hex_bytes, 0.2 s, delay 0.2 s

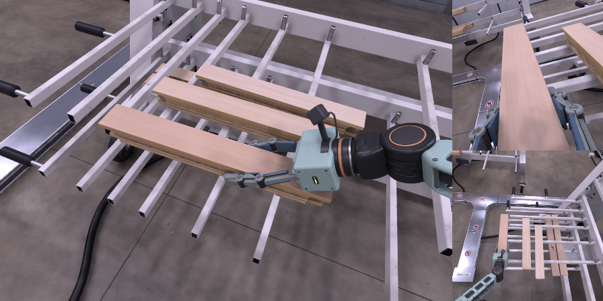R 62 442 356, -80 52 29, 34 0 94, 66. Camera 744, 5 75 66, 100 -7 0

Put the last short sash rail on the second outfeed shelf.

77697684F800800800977
